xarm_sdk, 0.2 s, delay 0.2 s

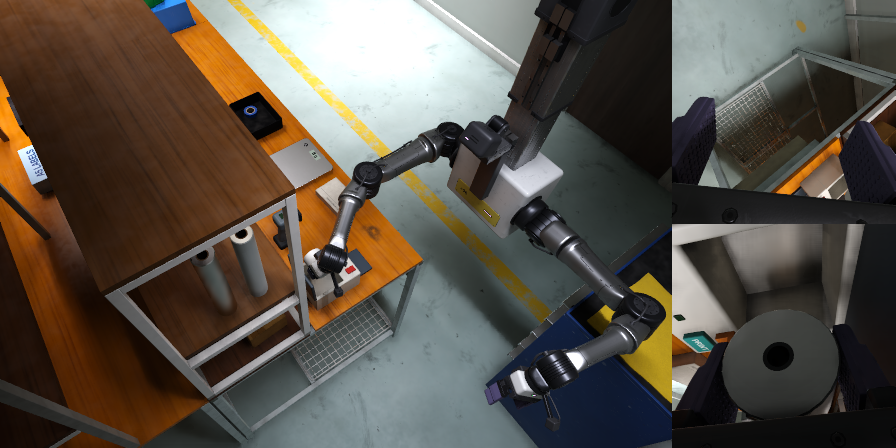R 685 -117 159, 1 -37 -93, 100 1 1, 68. L 538 536 297, 52 -11 -84, 70 -50 50, 94. Base. Camera 1068 502 1566, -31 -44 -84, -82 57 1
right.set_servo_cartesian([685.2, -117.0, 159.1, 179.7, 21.9, 90.4])
right.set_gripper_position(617)
left.set_servo_cartesian([538.2, 536.2, 296.7, 149.2, -10.5, 60.7])
left.set_gripper_position(849)
base.move(0.0, 0.0, 0.0)

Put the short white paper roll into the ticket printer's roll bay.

right.set_servo_cartesian([685.2, -117.0, 97.8, 179.9, 22.5, 90.5])
right.set_gripper_position(527)
left.set_servo_cartesian([538.1, 536.2, 296.5, 149.2, -10.5, 60.7])
base.move(0.0, -0.2, 0.0)
